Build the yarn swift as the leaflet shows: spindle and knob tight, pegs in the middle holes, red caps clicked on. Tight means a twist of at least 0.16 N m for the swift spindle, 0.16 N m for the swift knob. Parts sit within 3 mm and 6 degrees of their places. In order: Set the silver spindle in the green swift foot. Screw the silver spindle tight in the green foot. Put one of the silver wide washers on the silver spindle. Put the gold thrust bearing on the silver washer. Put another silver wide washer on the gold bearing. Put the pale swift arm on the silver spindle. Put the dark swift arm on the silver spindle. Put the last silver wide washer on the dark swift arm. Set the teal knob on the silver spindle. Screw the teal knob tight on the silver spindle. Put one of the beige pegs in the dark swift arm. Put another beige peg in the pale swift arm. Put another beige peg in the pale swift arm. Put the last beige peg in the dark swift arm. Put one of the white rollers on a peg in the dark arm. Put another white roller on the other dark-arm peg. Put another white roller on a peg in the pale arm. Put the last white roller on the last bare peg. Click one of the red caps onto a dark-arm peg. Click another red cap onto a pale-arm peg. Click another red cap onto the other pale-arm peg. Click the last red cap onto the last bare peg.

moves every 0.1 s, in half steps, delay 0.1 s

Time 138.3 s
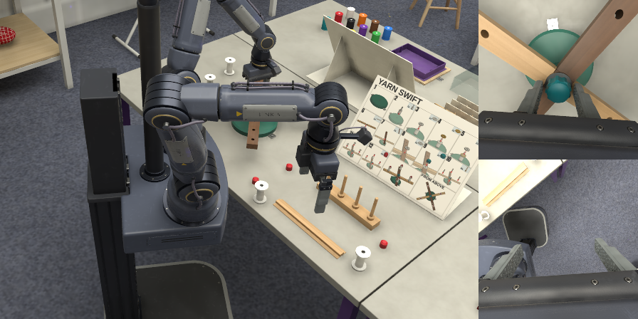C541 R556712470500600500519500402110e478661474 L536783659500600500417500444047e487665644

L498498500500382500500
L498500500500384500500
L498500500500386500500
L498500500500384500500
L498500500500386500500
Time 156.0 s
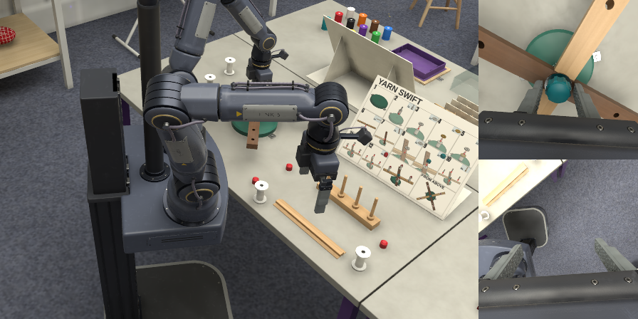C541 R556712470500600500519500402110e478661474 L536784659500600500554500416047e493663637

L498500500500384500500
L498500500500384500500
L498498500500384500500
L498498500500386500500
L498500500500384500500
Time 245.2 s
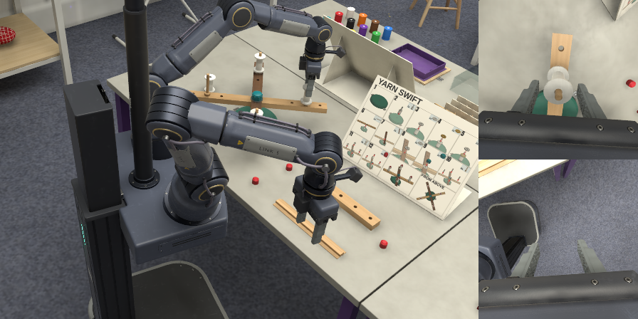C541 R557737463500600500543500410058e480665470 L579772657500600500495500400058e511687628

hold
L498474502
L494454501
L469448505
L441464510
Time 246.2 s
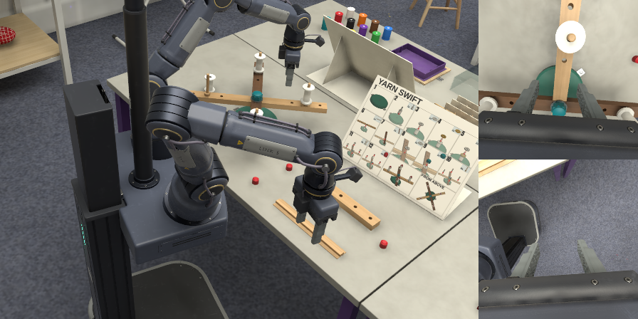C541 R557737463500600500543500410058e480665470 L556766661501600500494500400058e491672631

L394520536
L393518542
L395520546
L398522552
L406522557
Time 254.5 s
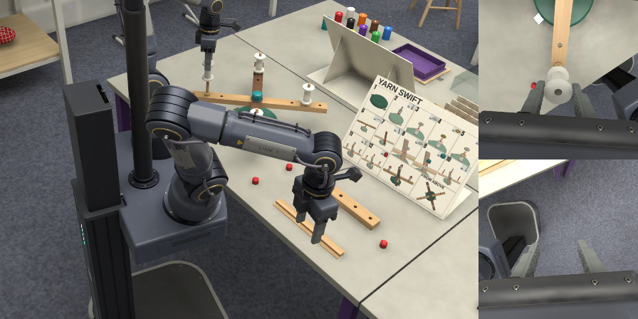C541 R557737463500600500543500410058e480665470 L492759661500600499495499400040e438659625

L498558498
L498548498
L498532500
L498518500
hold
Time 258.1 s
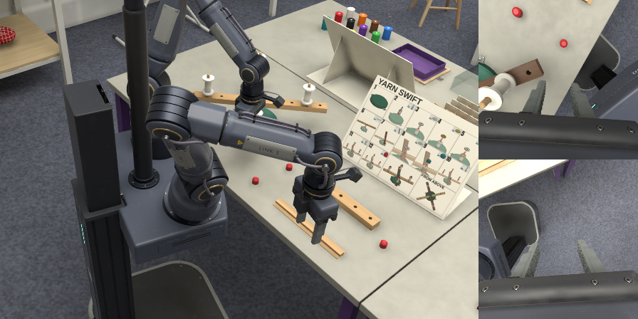C541 R557737463500600500543500410058e480665470 L528772587499600500449500414037e478661617

L529596469500516498500
L520602482498516498500
L513600493498516498500
L506580503
L502556504500506498500
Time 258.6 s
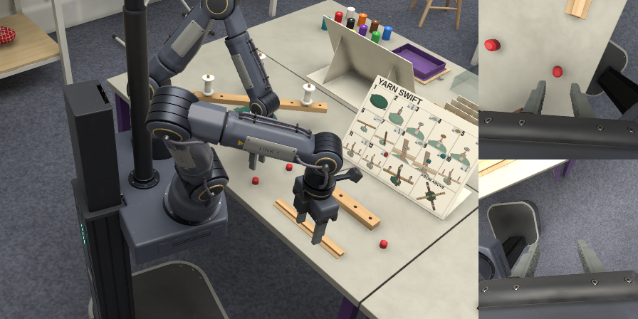C541 R557737463500600500543500410058e480665470 L536798580500600500436500423037e505675607

L500526504
L498510502
hold
hold
hold
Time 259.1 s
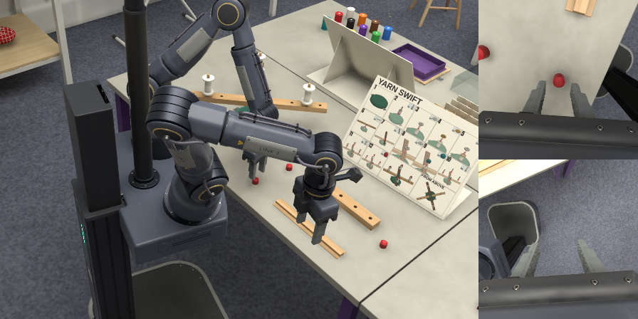C541 R557737463500600500543500410058e480665470 L536803580500600500435500424037e507677606

hold
L498498502
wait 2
L496518502
L494536501
L496540502
L498530502
L498518502
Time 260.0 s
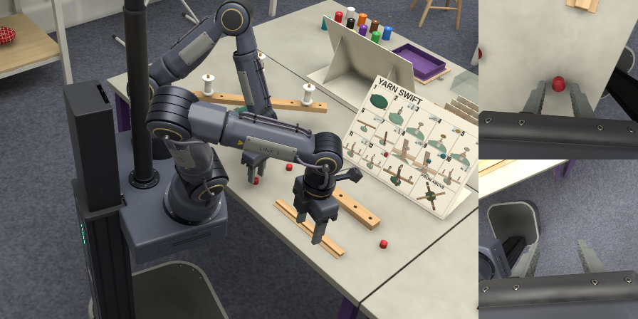C541 R557737463500600500543500410058e480665470 L536809580500600500435500424037e511680603

hold
hold
L498498500500500500462
hold
hold
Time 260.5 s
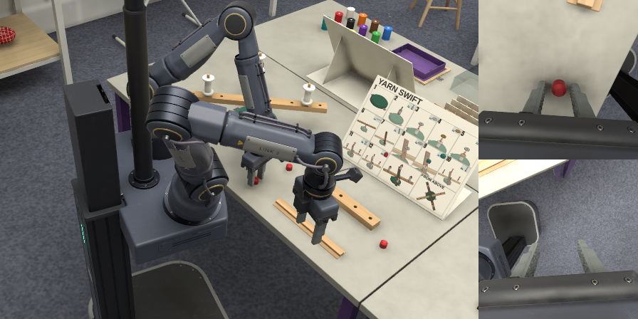C541 R557737463500600500543500410058e480665470 L536811580500600500435500424037e512681602

hold
hold
hold
hold
hold
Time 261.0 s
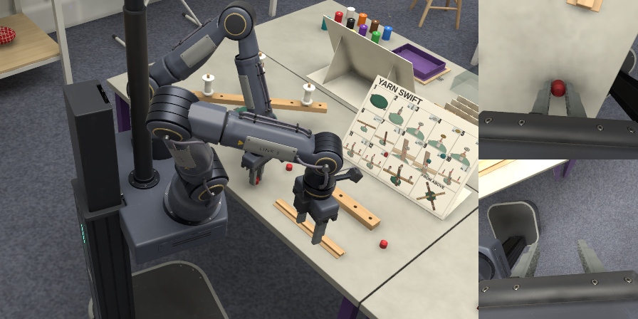C541 R557737463500600500543500410058e480665470 L536811580500600500435500424021e512681602

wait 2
L496478500
L496452500500498500500
L498420502500496500500
L499402506500496500500
L503390514500496500500
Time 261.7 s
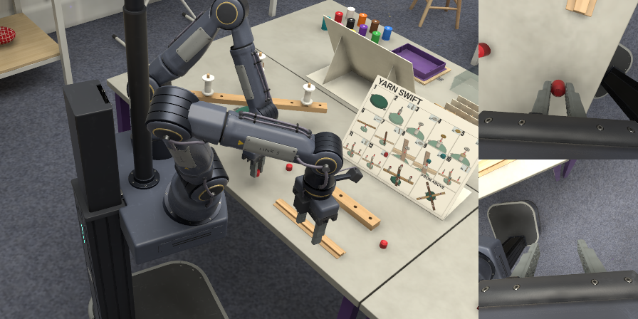C541 R557737463500600500543500410058e480665470 L536797580501600500436500423021e503673608

L508388525500494500500
L514390542500494502500
L515400556500494502500
L517414570500494500500
L520424584500494500500
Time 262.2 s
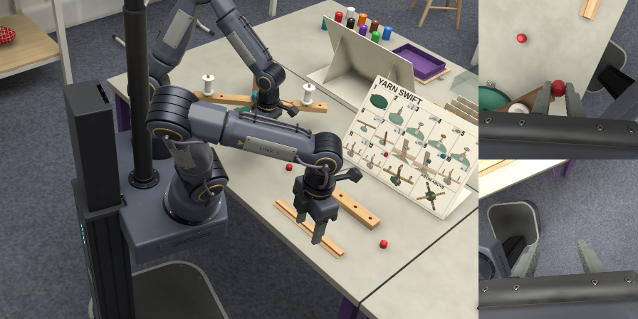C541 R557737463500600500543500410058e480665470 L539771591500600500440500420021e484664620

L527442597500494500500
L532460602500494500500
L532476610
L525484613500494500500
L521488613500494500500
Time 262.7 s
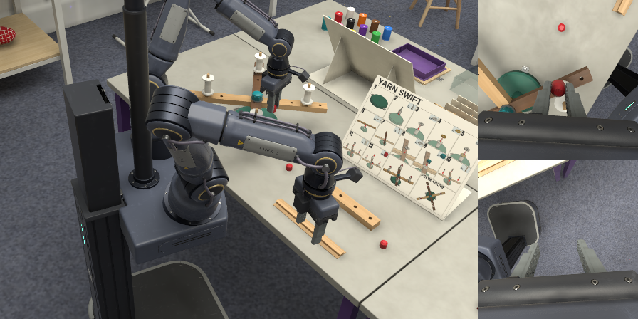C541 R557737463500600500543500410058e480665470 L547761618500600499444499417021e479665628

L519488614502494500500
L515490614502494500500
L509492615
L498494618500494498500
L491494618500494498500
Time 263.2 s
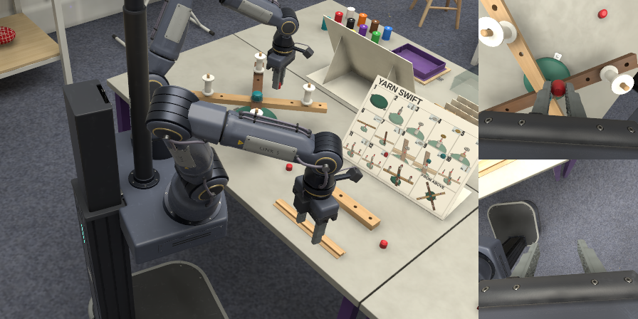C541 R557737463500600500543500410058e480665470 L551759644500600499447499415021e480668635

L482490619502494500500
L479490612502494500500
L471488614502494500500
L465488615500494500500
L465490613500494500500
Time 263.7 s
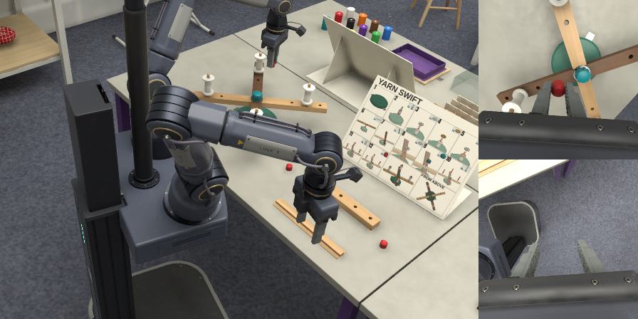C541 R557737463500600500543500410058e480665470 L546757674500600500452500412021e478672643

L469494612500494500500
L474498602
L477502592502496498500
L484512561
L491522529
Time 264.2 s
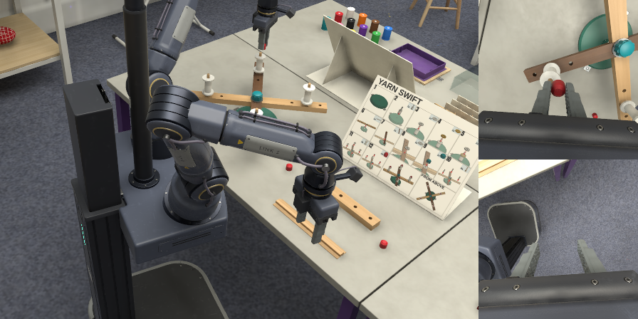C541 R557737463500600500543500410058e480665470 L539757701500600500456500410021e479680653

L497518508
L498506502500498500500
hold
hold
hold
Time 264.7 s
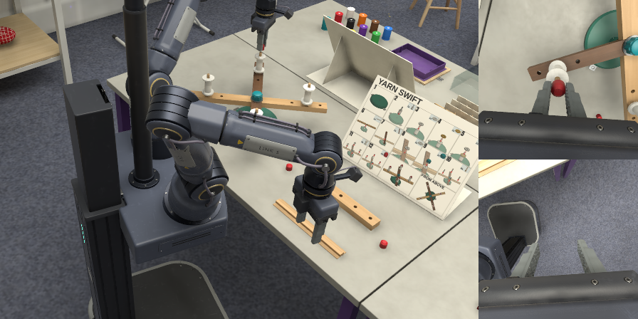C541 R557737463500600500543500410058e480665470 L539759702500600500457500410021e480681654

hold
L498498496
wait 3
L496500502
L496502504
L497508506
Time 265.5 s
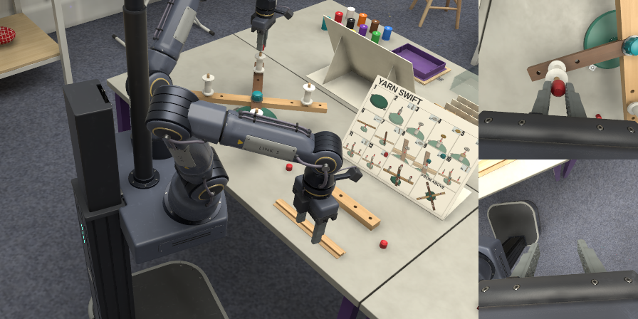C541 R557737463500600500543500410058e480665470 L538760702500600500457500410021e480681654

L500512504
L500516502
L498518500
L498518500
L498514500
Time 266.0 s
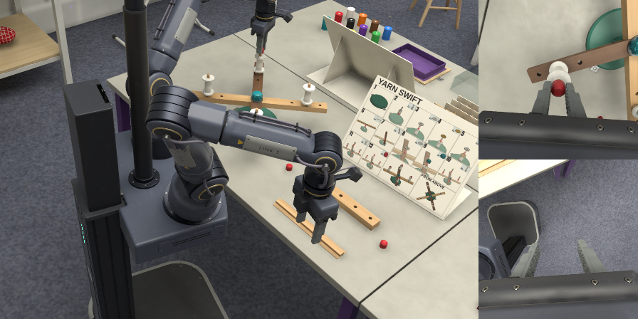C541 R557737463500600500543500410058e480665470 L539764703500600500457500410021e481683655

L498508498
L498502498
hold
hold
L502508500500502500500
L504518500
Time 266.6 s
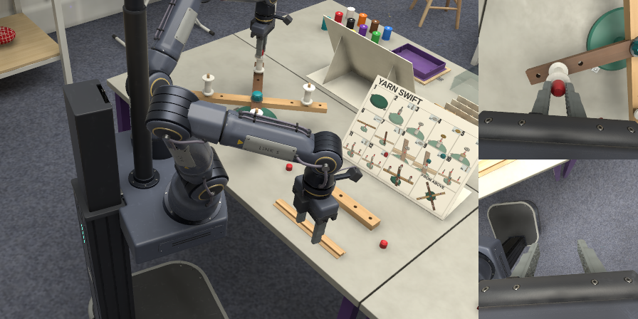C541 R557737463500600500543500410058e480665470 L539766703500600500457500410021e481683655

L502522500500502500500
L498518498500502500500
L496514498
L496508498
L496498500
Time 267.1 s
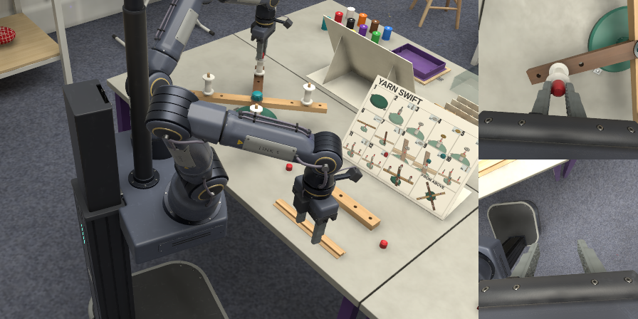C541 R557737463500600500543500410058e480665470 L539768703501600500455500410021e482684656

L498488500
L498480500
L498474500
L498474500
L500476500
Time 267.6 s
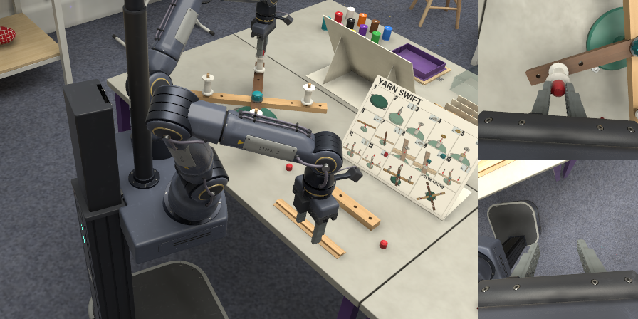C541 R557737463500600500543500410058e480665470 L539764703500600499455499411021e481683655

L500484500
hold
L498498500
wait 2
L496504500
L494512499
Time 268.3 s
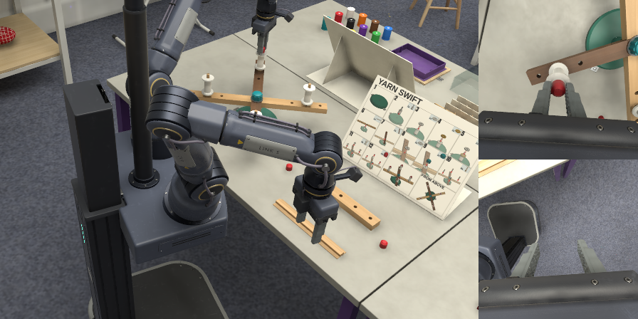C541 R557737463500600500543500410058e480665470 L539762703500600499455499411021e481683655

L494516499
L494514501500498500517
L496508502
hold
L498500498
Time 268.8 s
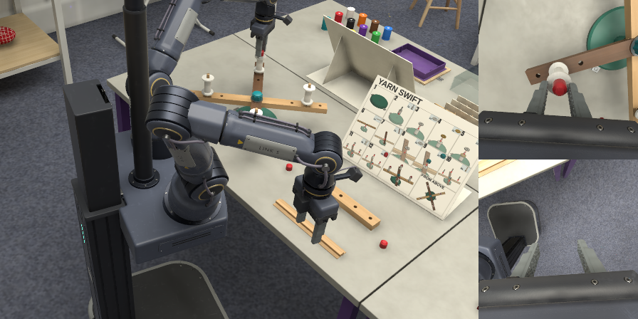C541 R557737463500600500543500410058e480665470 L539766703500600499456499410038e481684655

hold
hold
hold
L501474494
L502454482
L511464447
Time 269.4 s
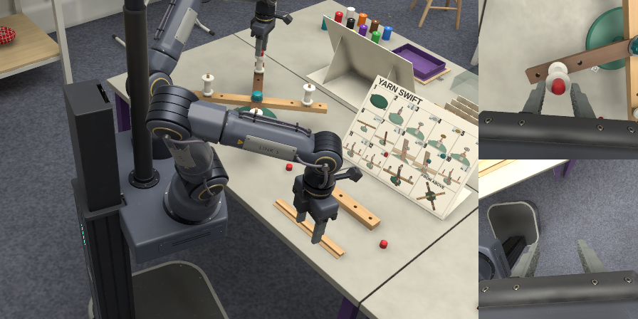C541 R557737463500600500543500410058e480665470 L539763703500600499456500410038e481683655

L519498411
L524518394
L527524392
L525526392
L523528390
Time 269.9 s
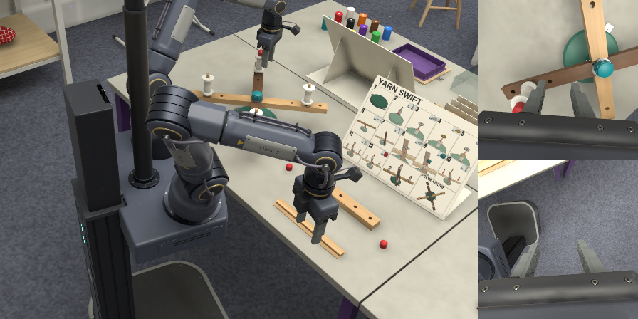C541 R557737463500600500543500410058e480665470 L545765677500600500456500410038e480675646

L523528390
L525528392
L524524394
L525524392
L525526392
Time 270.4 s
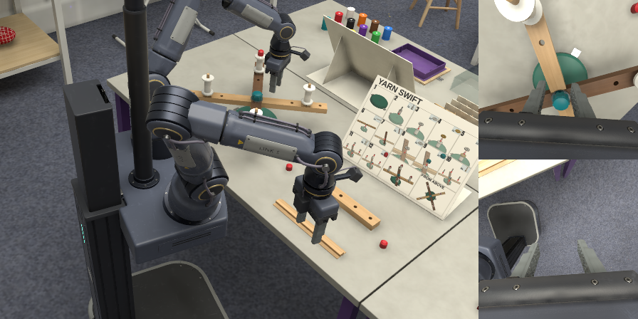C541 R557737463500600500543500410058e480665470 L552772650500600500456500410038e486672638

L525530390
L527528392
L528526394
L524528394
L521534391
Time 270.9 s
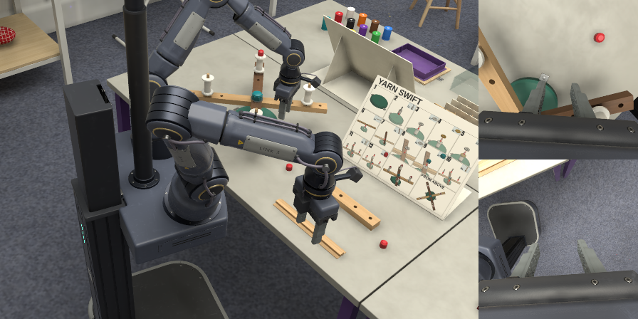C541 R557737463500600500543500410058e480665470 L559779622500600500456500410038e496674628

L520544395
L523556408
L522572422
L514580441
L507570469
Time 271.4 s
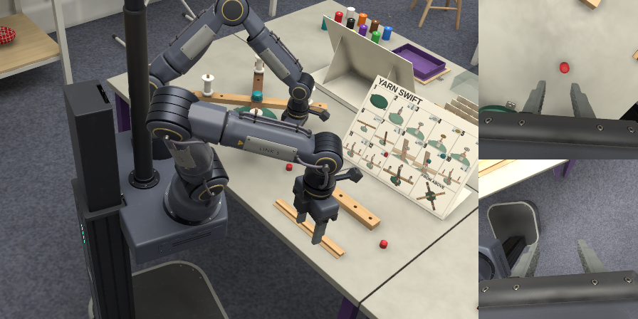C541 R557737463500600500543500410058e480665470 L565795600500600500456500410038e511682617

L501552490
L498528504
hold
hold
hold
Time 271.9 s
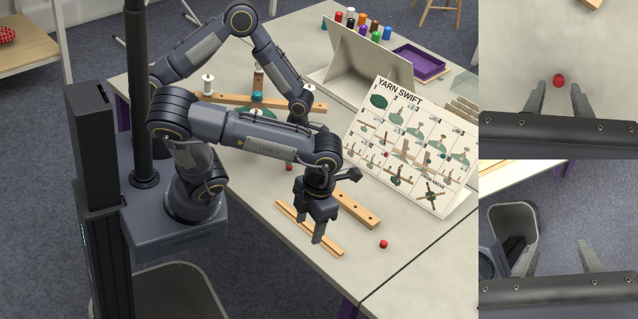C541 R557737463500600500543500410058e480665470 L565803599500600499456500410038e515686615

L498498500
hold
L498498502
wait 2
L496520502
L492540499
L492546499
L496532500
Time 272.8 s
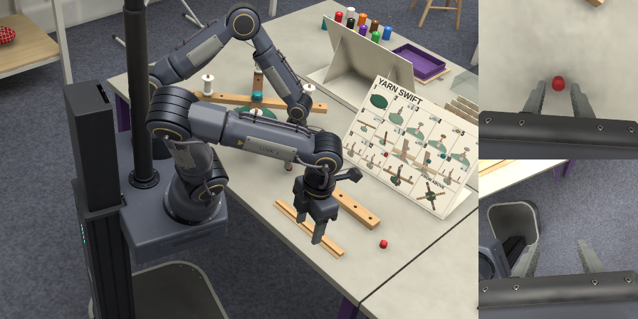C541 R557737463500600500543500410058e480665470 L564809599500600499456499410038e517690615

L498516502
hold
hold
L496498500500500500462
hold
hold
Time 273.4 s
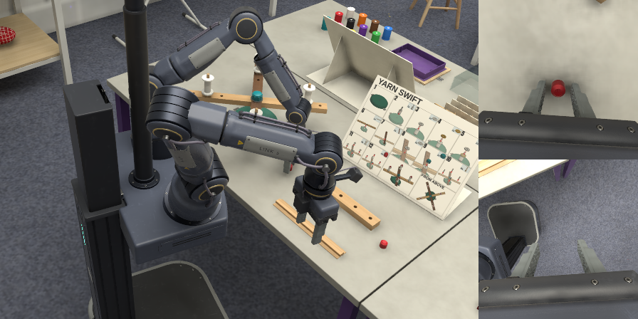C541 R557737463500600500543500410058e480665470 L564811599500600499456500410038e518691615

hold
hold
hold
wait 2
L498476502
L498450502
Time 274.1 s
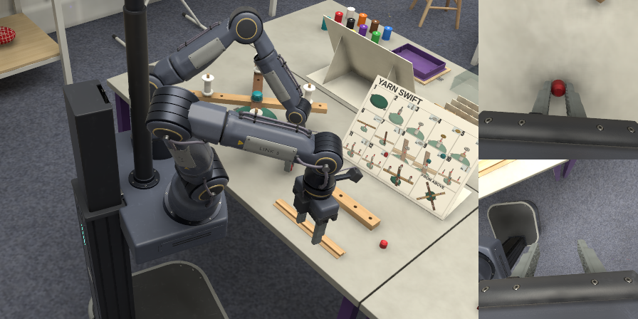C541 R557737463500600500543500410058e480665470 L564811599500600500456500410021e518690615

L501418508
L502400516
L507394535
L509400553
L515416572
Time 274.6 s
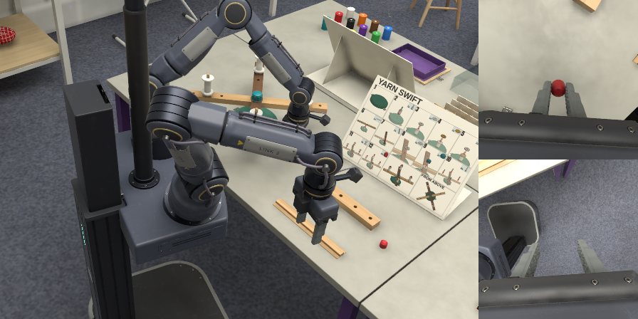C541 R557737463500600500543500410058e480665470 L565789603500600500456500410021e506679620

L522426587
L523436595
L521442596
L523444599
L525448599
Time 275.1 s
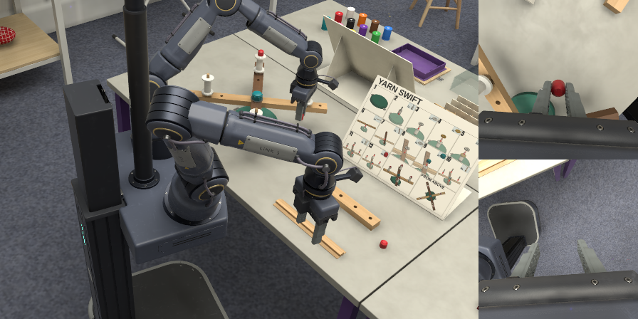C541 R557737463500600500543500410058e480665470 L571773623500600499456499410021e501678628

L525450597
L525448597
L523446593
L520456584
L515484556
